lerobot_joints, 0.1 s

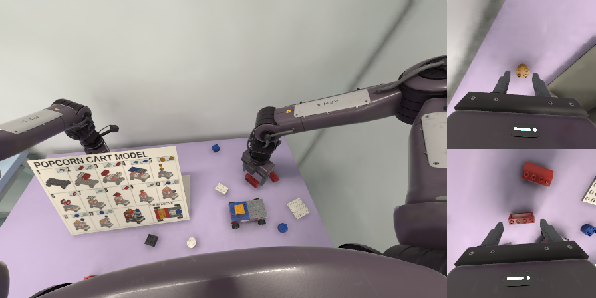R joints 103 35 -127 109 -59 1 33, 428 -166 69, 0 -1 -100, -79 -61 1, 80. L joints 89 41 -123 49 -62 21 -132, 581 437 44, 0 0 -100, -83 -56 0, 48. Torso joints 718. Base. Camera 130 -8 661, 60 -7 -80, -12 -99 0
{"right_j1.pos": 102.9, "right_j2.pos": 35.4, "right_j3.pos": -127.5, "right_j4.pos": 108.8, "right_j5.pos": -58.7, "right_j6.pos": 0.6, "right_j7.pos": 32.6, "right_grip.pos": 73, "left_j1.pos": 88.7, "left_j2.pos": 40.5, "left_j3.pos": -123.2, "left_j4.pos": 48.7, "left_j5.pos": -62.1, "left_j6.pos": 20.9, "left_j7.pos": -131.8, "left_grip.pos": 43, "t1.pos": 718.1, "forward.pos": 0.0, "left.pos": 0.0, "turn_left.pos": 0.0}

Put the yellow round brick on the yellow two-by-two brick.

{"right_j1.pos": 102.9, "right_j2.pos": 35.3, "right_j3.pos": -127.5, "right_j4.pos": 108.8, "right_j5.pos": -58.7, "right_j6.pos": 0.6, "right_j7.pos": 32.6, "right_grip.pos": 73, "left_j1.pos": 86.0, "left_j2.pos": 39.1, "left_j3.pos": -123.2, "left_j4.pos": 46.4, "left_j5.pos": -60.1, "left_j6.pos": 21.4, "left_j7.pos": -131.7, "left_grip.pos": 43, "t1.pos": 718.0, "forward.pos": 0.2, "left.pos": 0.1, "turn_left.pos": 0.0}
